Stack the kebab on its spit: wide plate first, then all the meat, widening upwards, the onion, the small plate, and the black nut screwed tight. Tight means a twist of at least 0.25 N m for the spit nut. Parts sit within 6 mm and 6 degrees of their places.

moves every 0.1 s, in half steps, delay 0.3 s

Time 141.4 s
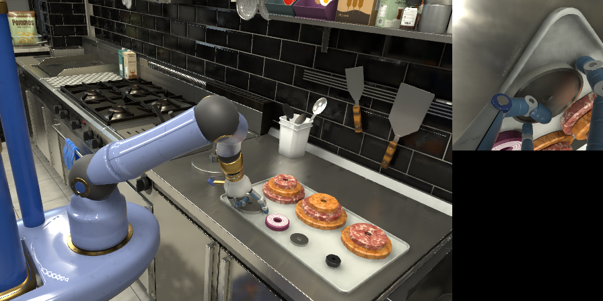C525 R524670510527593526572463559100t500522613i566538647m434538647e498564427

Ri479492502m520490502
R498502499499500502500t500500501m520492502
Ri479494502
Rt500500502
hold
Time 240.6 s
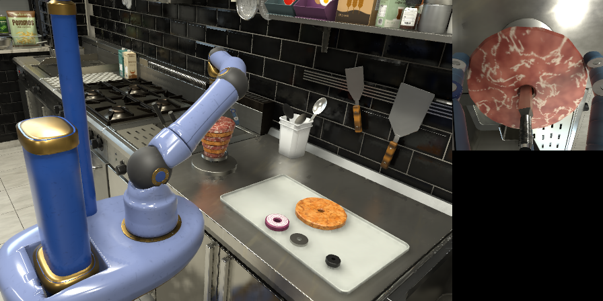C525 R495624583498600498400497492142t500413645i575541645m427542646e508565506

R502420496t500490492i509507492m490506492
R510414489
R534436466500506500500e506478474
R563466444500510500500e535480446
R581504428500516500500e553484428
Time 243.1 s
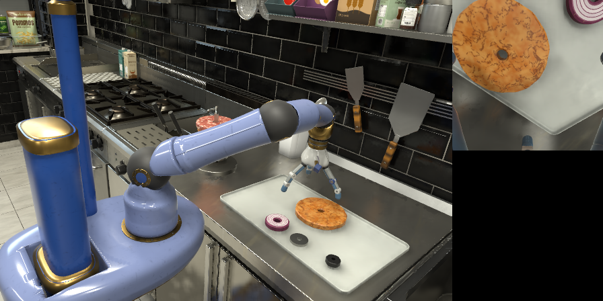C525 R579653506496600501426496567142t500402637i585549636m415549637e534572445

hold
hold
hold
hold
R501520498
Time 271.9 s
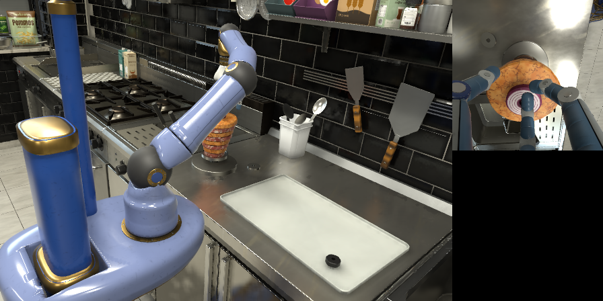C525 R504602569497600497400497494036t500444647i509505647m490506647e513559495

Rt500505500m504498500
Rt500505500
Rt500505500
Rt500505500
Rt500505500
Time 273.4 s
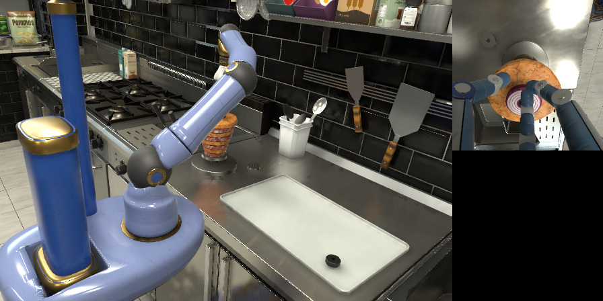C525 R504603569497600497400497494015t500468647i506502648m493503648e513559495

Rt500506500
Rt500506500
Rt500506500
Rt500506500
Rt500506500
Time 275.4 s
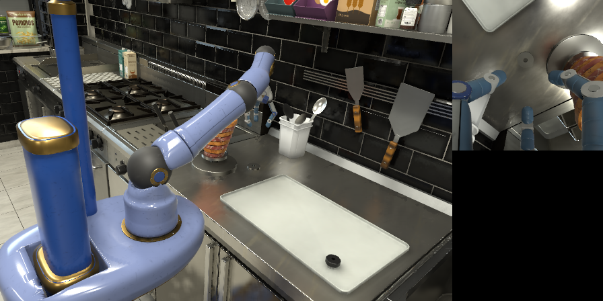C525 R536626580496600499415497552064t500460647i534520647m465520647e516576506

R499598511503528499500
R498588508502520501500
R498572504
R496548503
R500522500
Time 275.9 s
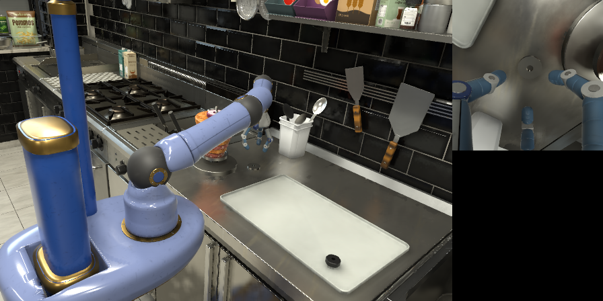C525 R536652584497600500433498574064t500460647i534520647m465520647e521586506

hold
hold
hold
R498518499
R498536499
R499544502
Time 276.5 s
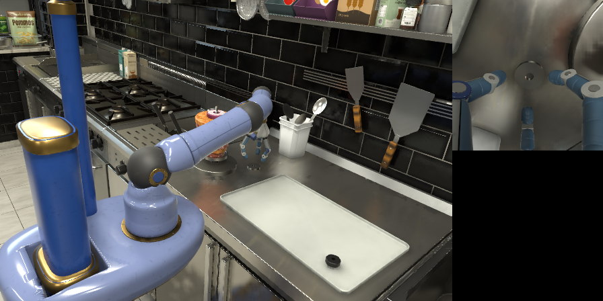C525 R536658584496600500433497575064t500460647i534520647m465520647e521589506

R498540504
R498532504e504524502
R497522501e504518500
R500512500
hold
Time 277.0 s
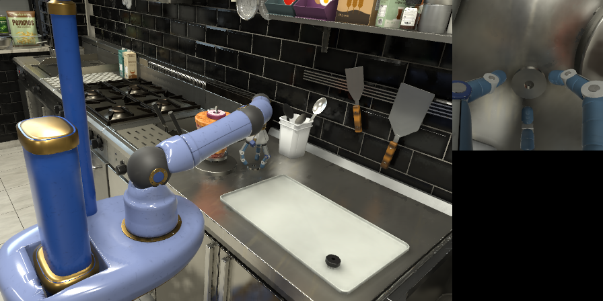C525 R536667585496600500433497574064t500460647i534520647m465520647e522594507

hold
Rt500506500i496498500m505498500
hold
Rt500506500i496498500
Rt500506500i496498500m504497500
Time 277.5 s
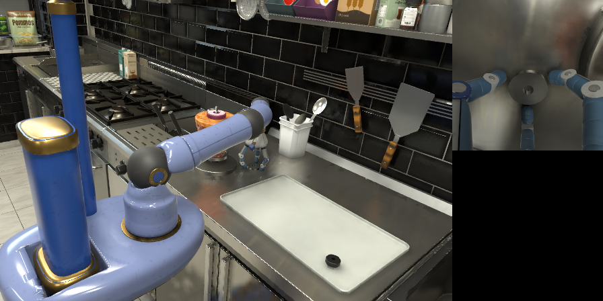C525 R535669585496600501433497575063t500461647i534519647m466519647e522595507

Rt500506500i496497500m504497500
Rt500506500i496497500m504497500
Rt500502500i499500500m501500500
Rt500513495i485492494m515492494
Rt500524489i471484485m529483485
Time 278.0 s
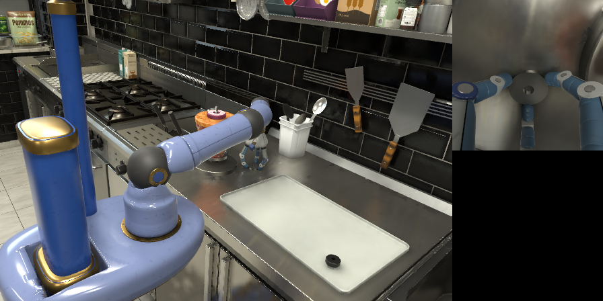C525 R536669585497600500433497575050t500469647i529517647m471517647e522595507

Rt500532483i463478476m537478476
Rt500530484i464479477m536479477
Rt500523488i468482480m531483480
Rt500519490i494497499
Rt500516492i505503508m518477484
Rt500514495i501500508m513487491
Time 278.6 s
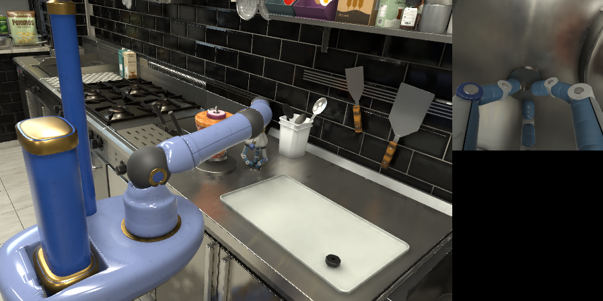C525 R536669585497600501433497575013t500482641i498498628m486518642e522595507

Rt500515494i500500507m515487490
Rt500493508i523514521m485504510
Rt500497507i520512520m488502509
Rt500502506i518510518m491500507
Ri516507515
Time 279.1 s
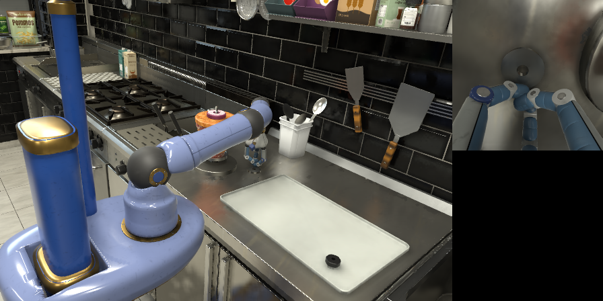C525 R536669585497600501433497575000t500494640i490495627m500506638e522595507

Ri515504513m503497501
Ri514502512m504495500
Ri513501511m506494499
R500506500t500490501i520505510m503496498
R501488498t500483501i525508509m498499497
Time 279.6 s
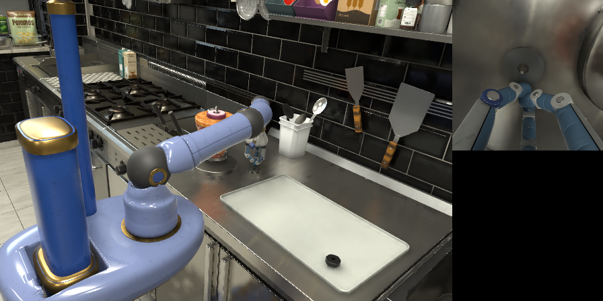C525 R536667585497600501433497575003t500497645i490501636m487510648e522594507

R502468492t500478500i528513509m493502497
R502456481t500483500i525512505m488505498
R501462471t500485500i520510502m485508500
R500476464t500486500i518509500m484509500
R499486466t500489500i513507500m488506500
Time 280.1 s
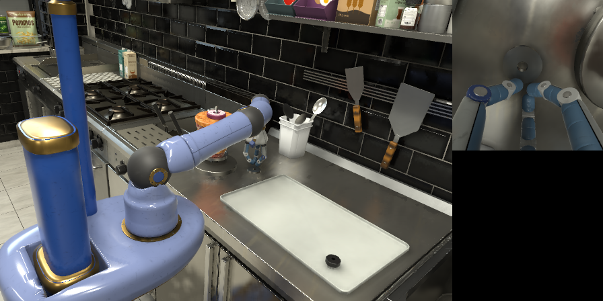C525 R536663584497600501433497574022t500477646i513509646m484510646e523590505

Rt500494500i507504500
hold
hold
hold
R501516498
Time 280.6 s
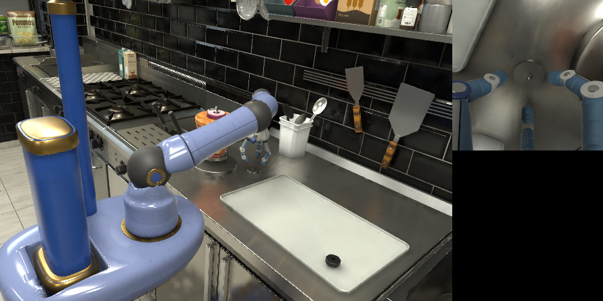C525 R535659577497600501433497575063t500460646i534520647m466519646e526586499

R500530500
R500534500
R497530501
R497524501
R498518499e504514500
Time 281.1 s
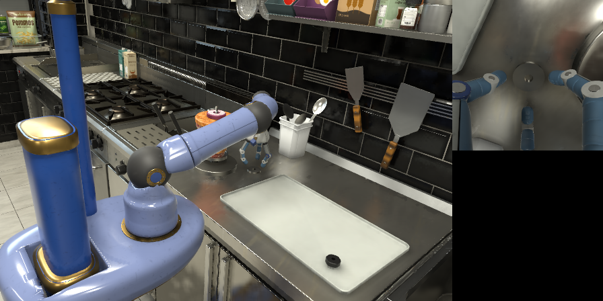C525 R536663577496600500433497575063t500460646i534520647m466520646e526588499

hold
hold
R500500500
hold
hold
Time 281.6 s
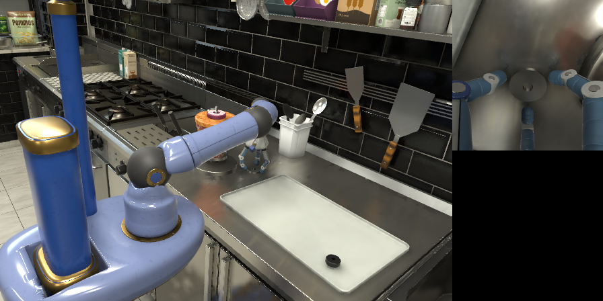C525 R535667577496600500433497574063t500460646i534520647m466520646e527590499

hold
Rt500505500i496497500m504498500
hold
Rt500505500i496497500m504498500
Rt500505500i496498500m504498500
Rt500505500i496498500m504498500
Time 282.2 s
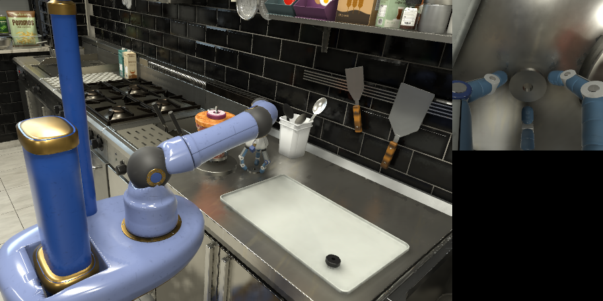C525 R535668577496600500433497574057t500464646i532518647m468518646e527590499

Rt500505500i496498500m504498500
Rt500505500i496498500m504498500
Rt500505500i496498500m504498500
Rt500505500i496497500m504498500
Rt500505500i496497500m504498500
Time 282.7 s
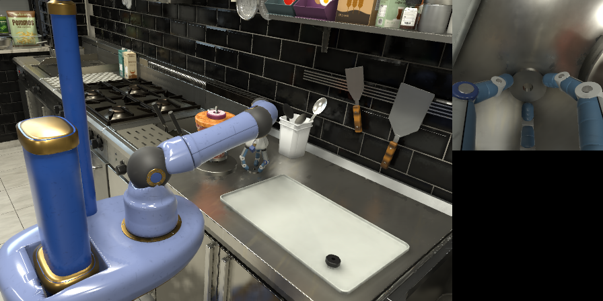C525 R535668577496600501433497575044t500471646i526515647m474515646e527590499

Rt500505500i495497500m504498500
Rt500506498i492495497m508495497
R500502500t500517492i477487488m522487489
Rt500528484i465480476m534480477
Rt500530482i462478472m537478473
hold
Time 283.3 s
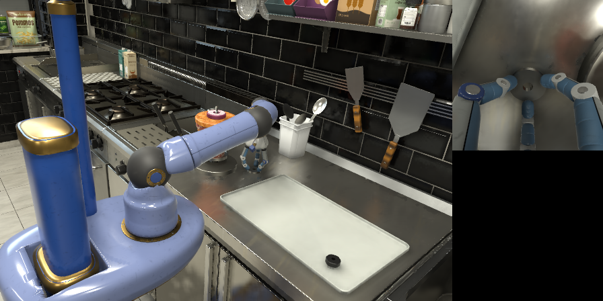C525 R535667577496600501433497575037t500475647i524514647m476514647e527590499

Rm536478473
hold
hold
R499480497
R499458497
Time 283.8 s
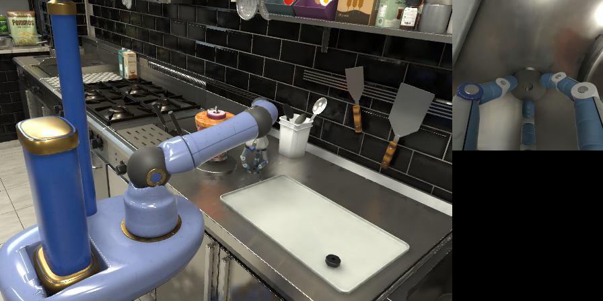C525 R535667577496600501433497575037t500475646i525513647m477515647e527590499

R501432498501498498500
R503416499500496500500
R500410500500496500500t500513494i481491487m516489489e488466501
R500504500500500500500t500486509i511508509m487506510e500502500
Rt500491508i508506509m490505510
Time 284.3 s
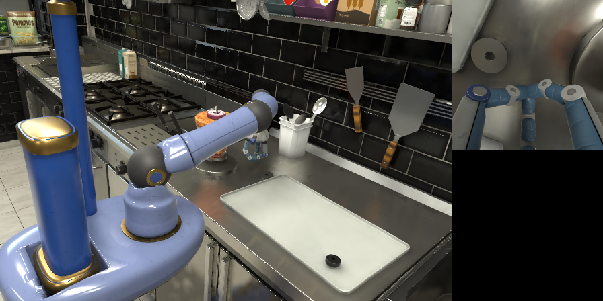C525 R535654577497600501432497574000t500493637i506502637m496504636e526583498

Rt500499505i505505506m493504507
Rt500507503i500501503m500500503
Rt500473505i497499501m503498501
Rt500450499i496498500m504497500
Rt500462497i495497500m505497500
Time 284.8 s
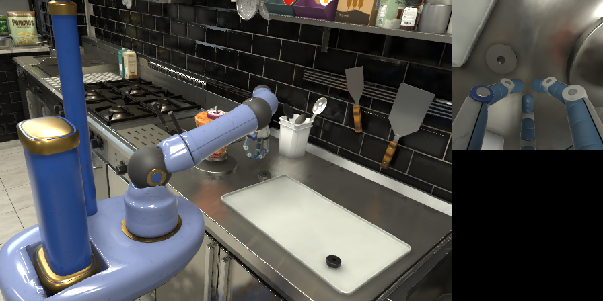C525 R535655577497600501432497574013t500488647i513507646m487508646e526584498

Rt500489496i495497500m505497500
Rt500501499i495497500m505497500
Rt500503499i495497499m504498499
Rt500504499i496498499
Rt500505500m503499499
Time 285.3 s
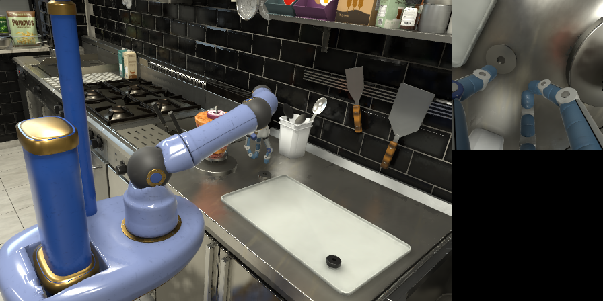C525 R535655577497600501432497574029t500449647i507504647m493504647e526584498

Rt500505500
Rt500505500
Rt500505500
Rt500505500
Rt500505500
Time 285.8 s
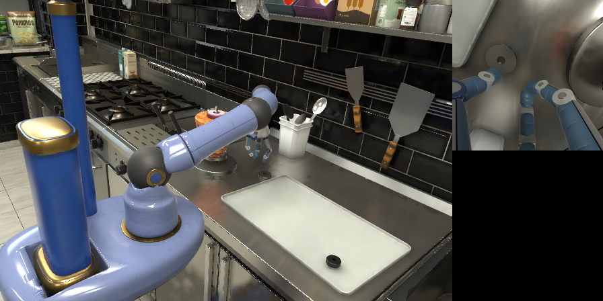C525 R535655577497600501432497574024t500455647i506503648m493503648e526584498

Rt500505500
Rt500505500
Rt500505500
Rt500505500
Rt500505500
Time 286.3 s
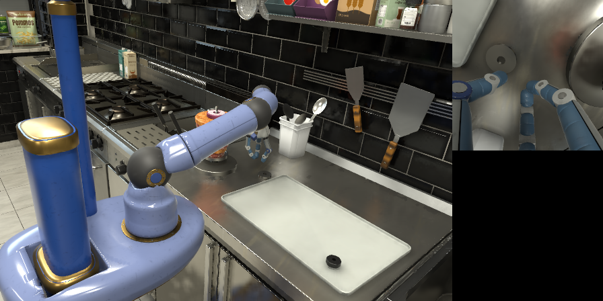C525 R535655577497600501432497574019t500462647i506503648m493503648e526584498

Rt500505500
Rt500505500
Rt500505500
Rt500505500
Rt500505500
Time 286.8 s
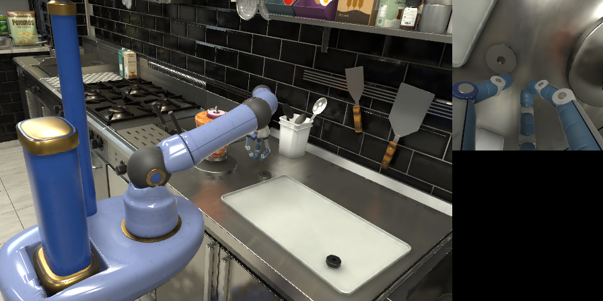C525 R535655577497600501432497574013t500471647i506503648m493503648e526584498

Rt500505500
Rt500505500
Rt500505500
Rt500505500
Rt500505500
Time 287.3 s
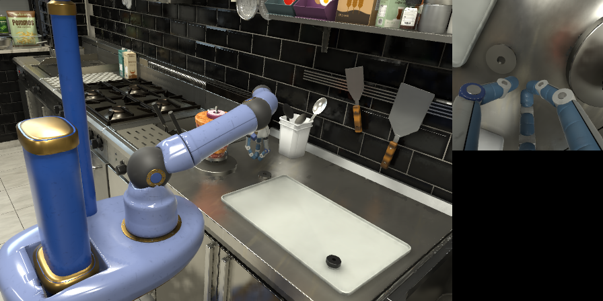C525 R535655577497600501432497574008t500479647i506503648m493503648e526584498

Rt500505500
R504500495500492500500t500501500i507505499m493505499
R514502485500472500500t500493500i512508499m488508499
R522506477500456500500t500487500i516510499m484510499
R524508478500448500500t500483500i517510500m483510500
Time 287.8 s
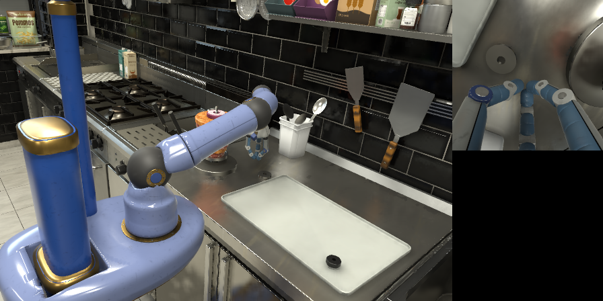C525 R536655577497600501431497572004t500486647i507504647m492503647e526584498

R522508482500448500500t500483500i517510500m483510500
R520506481500448500500t500487500i513508500m487508500e514512485
R521506479498448499500e514514485
R522508477498452499500i504502500
R518508482500464500500
